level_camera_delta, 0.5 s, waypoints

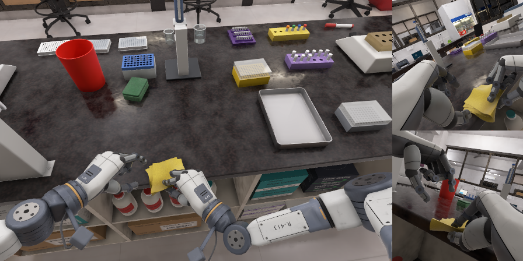R -77 547 234, -68 62 40, -26 -71 66, 0, tips 15 33 125, 17 52 126, 6 44 70, -10 41 62, -22 40 56. L -144 492 240, 47 81 34, -33 52 -78, 29, tips 15 -16 124, 15 -77 125, 6 -44 74, -10 -40 66, -21 -39 60. Camera 564, 0 80 60, 100 0 0

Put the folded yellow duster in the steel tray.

R500500500t501508498i501495498m500500500r500500499l500500500 L508502477514480481501t500499500i500500500m500500500r500499500l501501500
